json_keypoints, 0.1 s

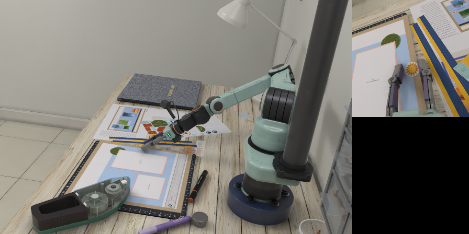R 345 -204 21, 79 4 -61, 0 -100 -6, 26. Camera 157 891 637, 9 -90 -42, -99 -13 8
{"arm": {"points": [249.9, -208.8, 94.6, 344.6, -181.2, 22.5, 344.8, -227.3, 19.8]}}

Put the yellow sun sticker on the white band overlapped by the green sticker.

{"arm": {"points": [249.3, -209.2, 92.8, 344.0, -181.5, 20.7, 344.1, -227.7, 18.0]}}
